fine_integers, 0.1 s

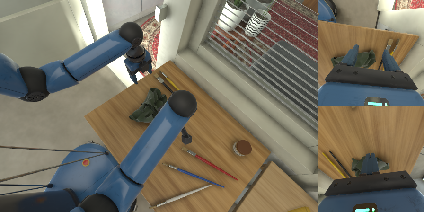R 486 -88 89, 0 14 -99, -100 1 0, 1. L 557 140 94, 14 -6 -99, 99 0 14, 70. Base. Camera 293 -200 679, 35 27 -90, 76 -65 9
48598,-8850,8913,-21429,21550,1585,137,55731,14012,9354,21254,21105,871,7014,0,0,0

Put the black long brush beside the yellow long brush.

48603,-8855,8912,-21430,21551,1577,434,53350,14389,9321,21188,21068,634,7614,-1,-4,0
